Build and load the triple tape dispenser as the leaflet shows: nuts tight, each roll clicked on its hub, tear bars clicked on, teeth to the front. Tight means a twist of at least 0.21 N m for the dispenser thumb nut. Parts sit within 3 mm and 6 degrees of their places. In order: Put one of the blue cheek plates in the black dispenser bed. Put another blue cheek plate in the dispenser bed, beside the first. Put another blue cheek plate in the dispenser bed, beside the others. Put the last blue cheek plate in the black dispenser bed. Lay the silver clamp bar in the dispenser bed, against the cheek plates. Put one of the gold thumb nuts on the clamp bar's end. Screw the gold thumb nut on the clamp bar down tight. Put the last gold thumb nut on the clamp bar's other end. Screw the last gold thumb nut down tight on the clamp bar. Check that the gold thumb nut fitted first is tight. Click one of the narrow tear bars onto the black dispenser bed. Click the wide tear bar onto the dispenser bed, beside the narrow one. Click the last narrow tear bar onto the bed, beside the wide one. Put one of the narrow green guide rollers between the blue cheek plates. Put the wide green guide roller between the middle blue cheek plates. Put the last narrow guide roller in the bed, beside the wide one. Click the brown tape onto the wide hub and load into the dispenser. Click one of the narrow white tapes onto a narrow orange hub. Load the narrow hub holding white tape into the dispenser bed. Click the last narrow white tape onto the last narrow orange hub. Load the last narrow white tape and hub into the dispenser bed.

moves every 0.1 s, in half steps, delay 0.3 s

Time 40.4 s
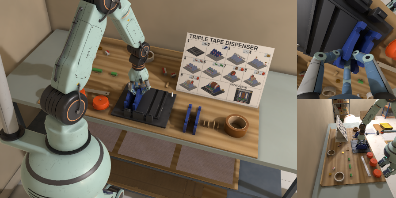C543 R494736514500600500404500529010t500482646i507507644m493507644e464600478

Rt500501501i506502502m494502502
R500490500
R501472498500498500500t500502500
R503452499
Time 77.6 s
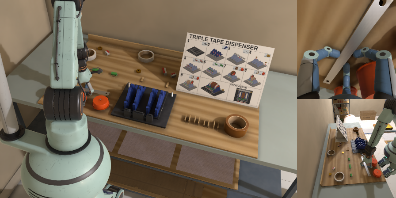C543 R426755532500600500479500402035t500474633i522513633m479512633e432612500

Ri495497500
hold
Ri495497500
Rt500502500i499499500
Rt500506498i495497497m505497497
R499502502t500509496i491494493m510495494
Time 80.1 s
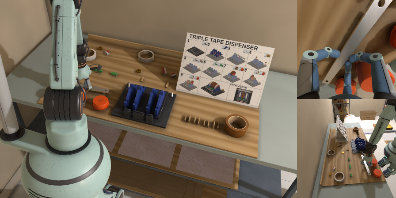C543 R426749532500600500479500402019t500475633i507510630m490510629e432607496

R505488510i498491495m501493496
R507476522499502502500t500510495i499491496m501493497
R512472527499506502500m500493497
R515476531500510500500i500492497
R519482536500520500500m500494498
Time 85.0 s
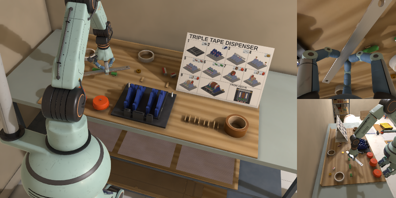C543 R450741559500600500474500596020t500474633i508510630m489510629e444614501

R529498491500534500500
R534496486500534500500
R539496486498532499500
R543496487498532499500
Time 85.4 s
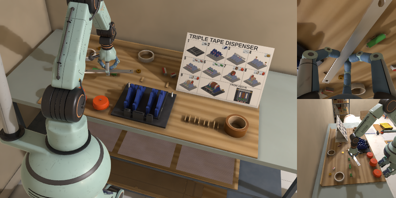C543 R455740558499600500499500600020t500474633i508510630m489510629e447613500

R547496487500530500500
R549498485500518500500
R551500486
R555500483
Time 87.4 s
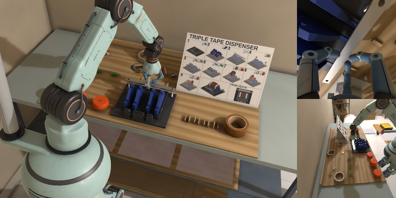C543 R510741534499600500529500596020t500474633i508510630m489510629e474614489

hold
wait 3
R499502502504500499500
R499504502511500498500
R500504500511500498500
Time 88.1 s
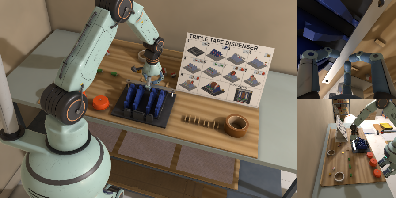C543 R510741533499600500529501596020t500474633i508510630m489510629e474613489

R499504497507500498500
R499506497
R500506500
R500506500
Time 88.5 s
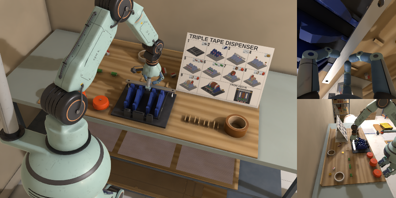C543 R510742534501600505528495596020t500474633i508510630m489510629e474613488

R500506500
R500506500
R500504500
R498504499
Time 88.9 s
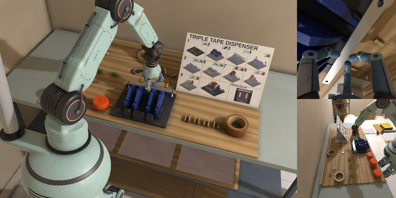C543 R510744533501600507528493596020t500474633i508510630m489510629e474613488

R498504499
R500504500
hold
hold
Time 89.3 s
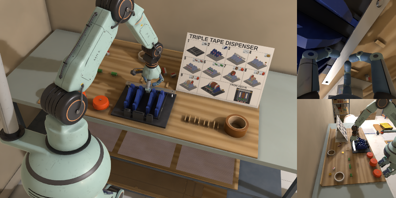C543 R510745533501600507528493596020t500475633i508510630m489510629e475614488

hold
R500500500
R500504500
R501506498
R501506498
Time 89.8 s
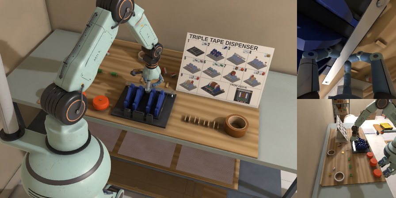C543 R510746533501600507528493596020t500475633i508510630m489510629e475614489

R500504500
R500504500m501495498
R500506500
R500506500
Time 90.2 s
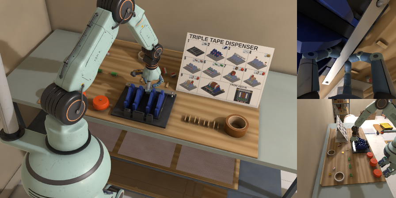C543 R510747533501600507529493596020t500475633i508510630m489510629e475615489

R499506502
R499506502
R499506502
R500500500
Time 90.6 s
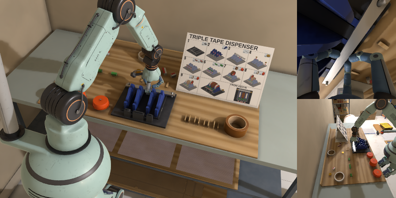C543 R510748533501600507529493596020t500475633i508510630m489510629e476615490

R500498500
hold
hold
hold
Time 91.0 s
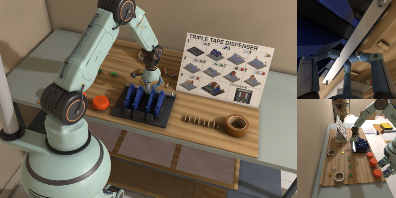C543 R510748534501600507528493596020t500475633i508510630m489510629e476616490

hold
Rt500506497i499496498m501497499
Rt500501500i500499500m500499500
Rt500498500i501501500m499501500
Rt500496500i503502500m497502500
Rt500494499i509504500m492504500
Ri513504502m490504502
Rt500501500i512503503m491502503
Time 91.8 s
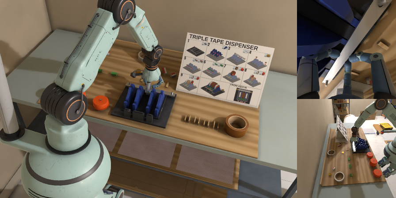C543 R510748534501600507528493596021t500474633i508511630m489511629e476616490

Ri508501502m494501502
R500496500t500502500i505501501m495500501
R499482502m497500501
R501466504500498500500t500499500i503501500m497501501
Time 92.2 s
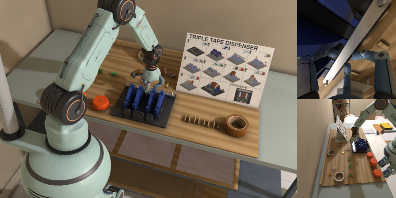C543 R510748534501600507528493596037t500469632i519514631m480514631e476616490

R497456514499496502500
R491456526497492501500i502500500
R482470547496486499500
R478486564496480499500t500499500i501500500m499500500
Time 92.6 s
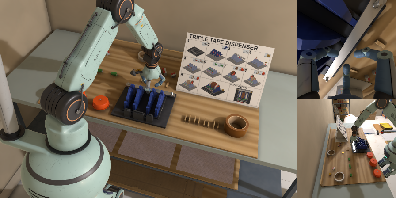C543 R510744534501600507528493596042t500471632i524515632m476514632e475614488

R476494570496476501500
R476498570496476501500
R474500569496476501500
R472504569496478501500
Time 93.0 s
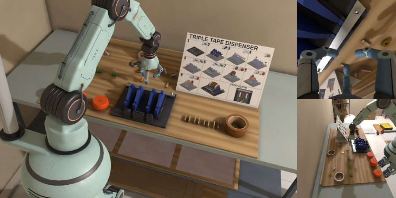C543 R507737544501600504518496598044t500470633i526515632m474515633e471613491

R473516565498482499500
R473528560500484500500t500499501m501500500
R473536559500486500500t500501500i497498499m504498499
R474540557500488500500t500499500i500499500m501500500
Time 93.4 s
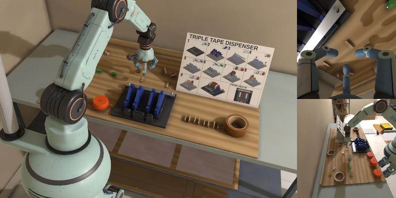C543 R501737558500600500500500600045t500469633i526515632m474515633e469620499

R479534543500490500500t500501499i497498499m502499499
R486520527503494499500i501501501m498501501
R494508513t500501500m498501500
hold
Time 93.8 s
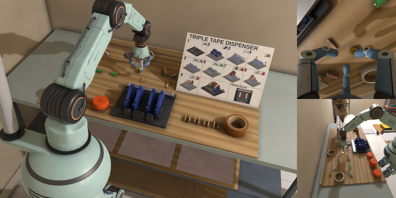C543 R495745572500600499489501599042t500470633i525514632m476514632e467632507

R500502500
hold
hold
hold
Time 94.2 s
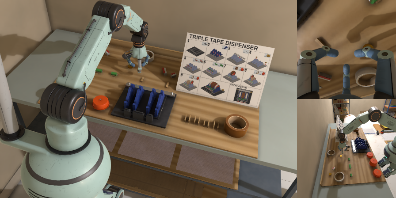C543 R493747575500600500487500599044t500470632i525515633m474515633e466635509

hold
R491500507
R484502516
R476504521
R470502526
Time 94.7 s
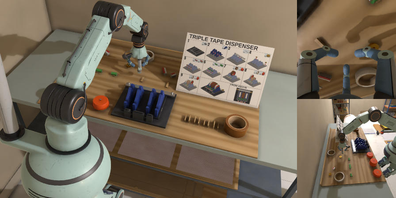C543 R493748575500600500487500599044t500470633i526515633m474515632e466635509

R466502526
R465502528
R467504527
R469502528
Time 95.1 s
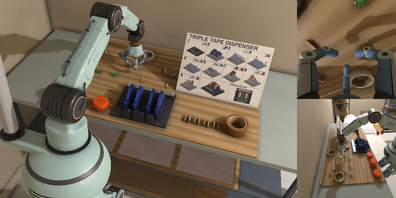C543 R487748580500600500487500599044t500470633i526515633m474515632e463637511

R476502521499500502500
R482502515
R491500507500500500500
R497500501
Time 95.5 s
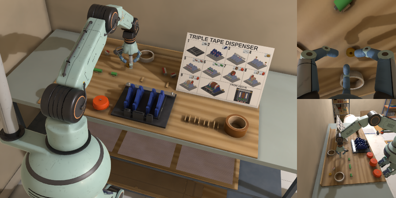C543 R480749586500600500487500599044t500470633i526515633m474515632e460641514

hold
hold
hold
hold
hold
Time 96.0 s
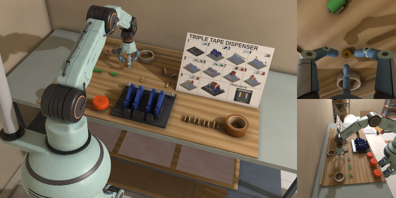C543 R479749588500600500487500599044t500470633i526515633m474515632e458642515

R500504500
R502512501
R502518501
R500520500
R500518500
R499518502
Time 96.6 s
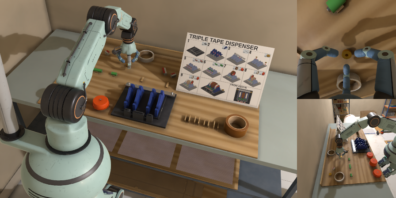C543 R479751588500600500487500599044t500470633i526515633m474515632e459643516

R502516501
R500510500
hold
hold
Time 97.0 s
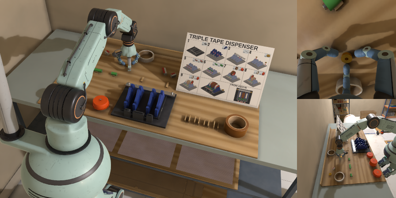C543 R479755588500600500487500599044t500470633i526515633m474515632e459646516

hold
hold
Rm500500501
Rt500499500
R501502498i501500500
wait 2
Rm499500501
Ri498499499m502499499
R500504500t500502499i495497498m505497498
Rt500504499i493496497m507496497
Rt500504499
Rt500499501i503502502m496502502
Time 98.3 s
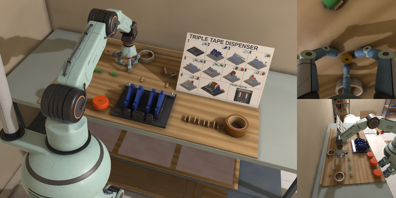C543 R479755588500600500487500599045t500469633i526515632m474515632e459646517

hold
hold
Rt500505501i497498501m503498501
Ri497498501m503498501
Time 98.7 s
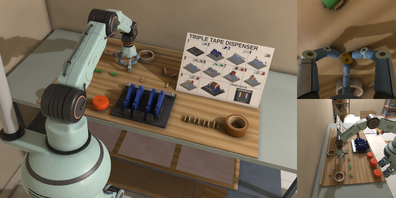C543 R479755588500600500487500599034t500472631i521512630m480512630e459647517

Ri496498501
R500502500t500504500i496498500m504498500
Rt500503500i496498500m504498500
Rt500503500i496498500m504498500
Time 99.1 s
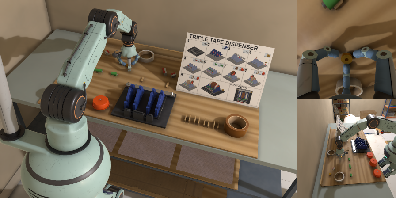C543 R479755588500600500487500599036t500474633i522513632m478513632e459647517

Rt500503500i496498500m504498500
Rt500503500i496498500m504497500
Rt500504500i499500500m500499500
Rt500500499i499499499m501499499
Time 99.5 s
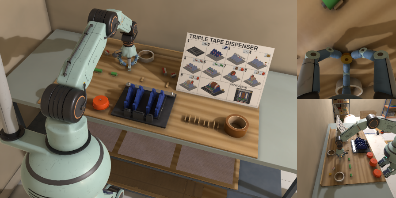C543 R479755588500600500487500599028t500478633i519511632m482511632e459647517

Rt500501498i496498497m504498497
R500500500t500503497i493496496m507496496
Rt500504498i492496496m508496496
Rt500504498i493496496
Rm506497497
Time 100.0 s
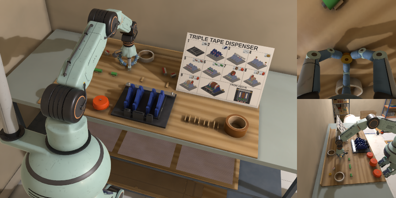C543 R479755588500600500487500599025t500480632i517510632m483510632e459647517

hold
hold
R500482500
R500464500
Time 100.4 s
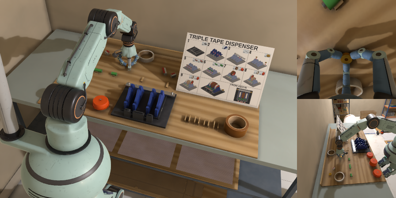C543 R479755588500600500487500599022t500480632i517509632m484509632e459647517

R506452494
R513448486
R529460470
R542478457500500500500
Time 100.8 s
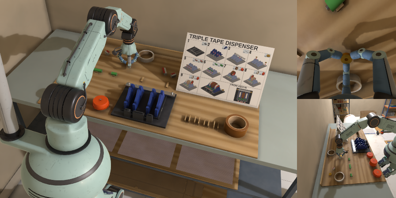C543 R479750588500600500487500599022t500480632i517509632m484509632e459644516

R549488451
R552488448
R552488446
R554490449
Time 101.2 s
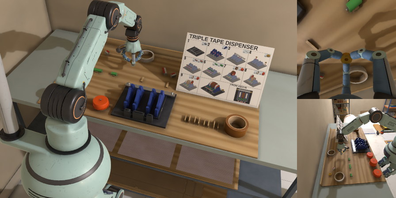C543 R486743580500600500487500599022t500480632i517509632m484509632e461635511

R554490449
R554490449
R554490447
R552490448
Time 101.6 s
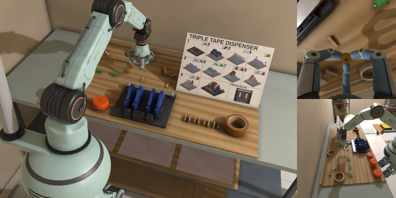C543 R498740569500600500487500599022t500480632i517509632m484509632e467628505

R552492446
R553492444
R553490444
R552488448
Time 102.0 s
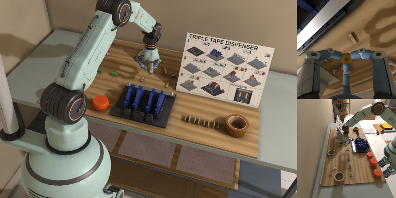C543 R510738557500600500487500599022t500480632i517509632m484509632e472624499

R552488446
R549492445
R547498442
R546504442
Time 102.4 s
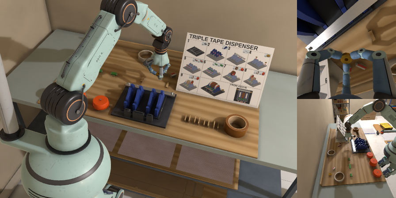C543 R521736545500600500487500599022t500480632i517509632m484509632e477620493

R538508439
R532512439
R525510452
R519508469
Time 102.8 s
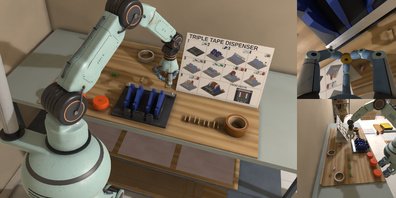C543 R531736532500600500487500599022t500480632i517509632m484509632e482618487

R510504484
hold
Rm507498497
hold
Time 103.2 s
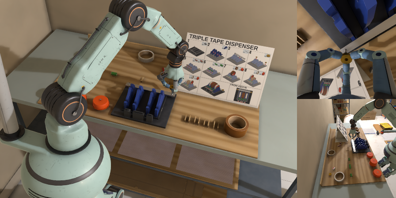C543 R536738523500600500487500599022t500480632i517509632m484509632e486617483

hold
hold
hold
R502506501
R505516504
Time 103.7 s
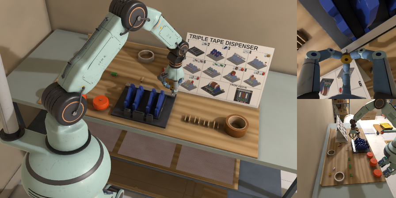C543 R536738523500600500487500599022t500480632i517509632m484509632e486617482

R507522504
R504522501
R500516500
R500508500
R500504500
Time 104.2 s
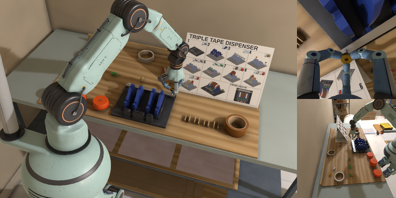C543 R537741523500600500487500599022t500480632i517509632m484509632e487619484

R500502500
R500502500
R500502500
R500502500
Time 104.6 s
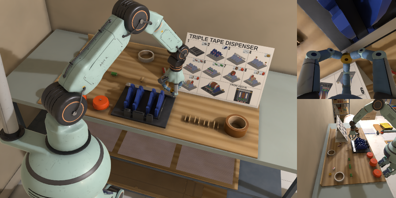C543 R537743523500600500487500599022t500480632i517509632m484509632e488621484

R500502500
R500504500
hold
hold
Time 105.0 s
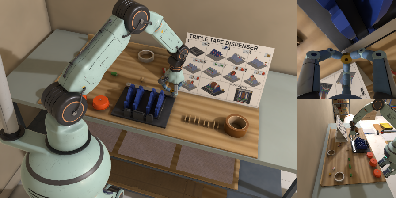C543 R537744523500600500487500599022t500480632i517509632m484509632e488621484

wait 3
R500502500
hold
R500502500
R500502500
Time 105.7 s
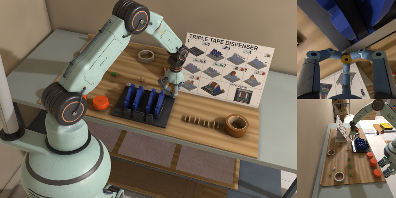C543 R537744523500600500487500599022t500480632i517509632m484509632e488621484

R500504500
hold
hold
hold
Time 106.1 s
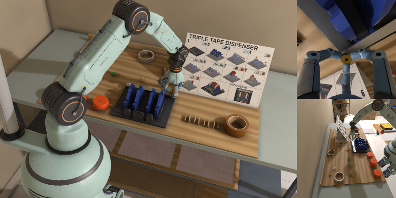C543 R537745523500600500487500599022t500480632i517509632m484509632e489622485

hold
R500502500
hold
R500502500
R502502501
hold
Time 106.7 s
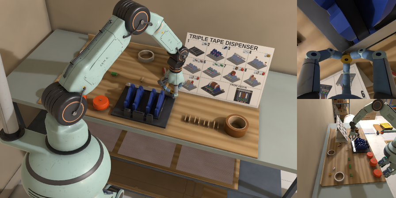C543 R537746523500600500487500599022t500480632i517509632m484509632e489622485

R500502500
R500502500
R502502501
R502504501
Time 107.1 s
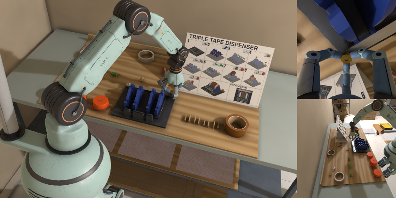C543 R537746523500600500487500599022t500480632i517509632m485509632e489622485

hold
R500502500
Rt500503499m505497496
hold
hold
hold
Ri494497497m505497497
Ri494498497m504498498
hold
hold
hold
hold
hold
Ri495498498
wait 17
R502502501500506500500
R502502501500518500500
R502502501500524500500
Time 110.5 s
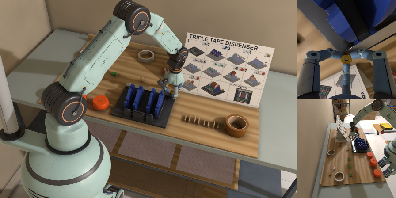C543 R537746523500600500487500599022t500480632i517509632m484509631e489622485

R502502501500526500500
R502502501500528500500
R500502500500528500500
R500502500500528500500
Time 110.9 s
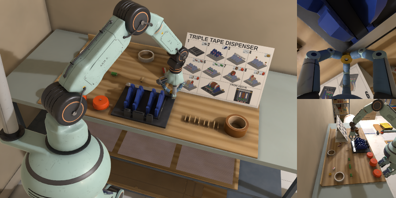C543 R537746523500600500500500600023t500480632i517509632m484509631e489622485

R502502501500528500500
R502502501500526500500
R500502500500528500500
R500502500500528500500
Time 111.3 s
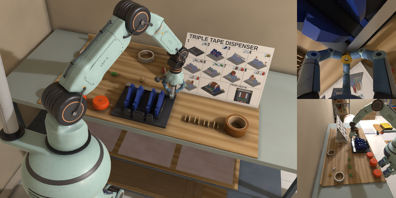C543 R537746523500600500520500598023t500480632i517509632m484509631e489622485

R501502503500528500500
R501502503500520500500
R500502500500510500500
hold
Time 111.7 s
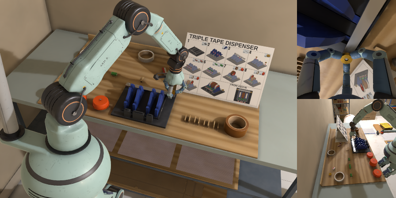C543 R538746523500600500540500592023t500480632i517509632m484509631e489622485

hold
Rt500501499i497499499m502499499
Rt500501500i499500500m501500500
Rt500498500i502501500m498501500
Rt500496500i504502500m496502500
Rt500496500
hold
Ri501502500m498501500
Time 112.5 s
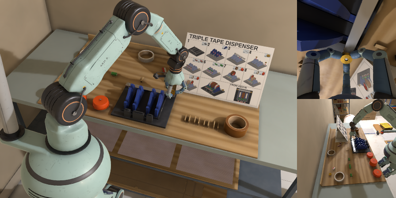C543 R538746523500600500546500589024t500479632i518509632m484509632e489622485

Rm498501501
hold
Rt500500501i501501501m499501501
hold
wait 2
